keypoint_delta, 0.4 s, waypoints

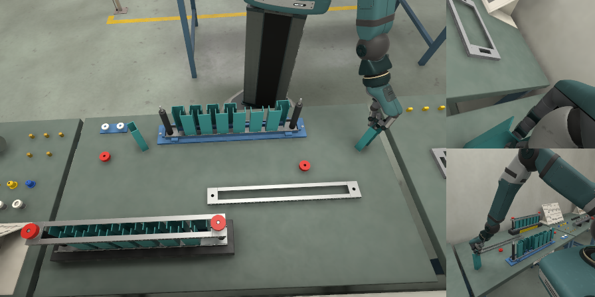R 432 658 454, -4 99 -11, 52 -7 -85, 0, tips 15 38 124, 17 52 125, 6 44 72. Base. Camera 773, -4 86 50, 100 4 0

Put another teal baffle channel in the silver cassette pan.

R500454500498500503503499496t500505498i501495499m500500497 B500500500
